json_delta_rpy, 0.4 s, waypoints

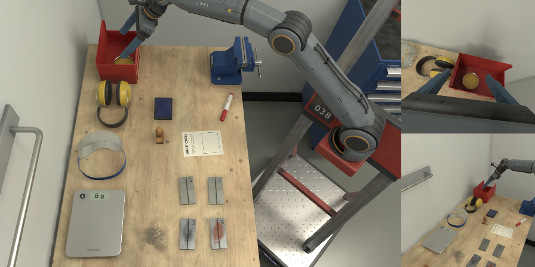R 366 -839 180, 47 -38 -80, -64 -77 0, 110. Camera 918 -22 1193, -40 -30 -86, -68 73 7

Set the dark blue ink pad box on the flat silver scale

{"arm": {"position": {"x": 11.0, "y": 139.2, "z": -56.9}, "rotation": {"roll": -7.2, "pitch": -8.0, "yaw": 2.0}, "grip": 1.00}}
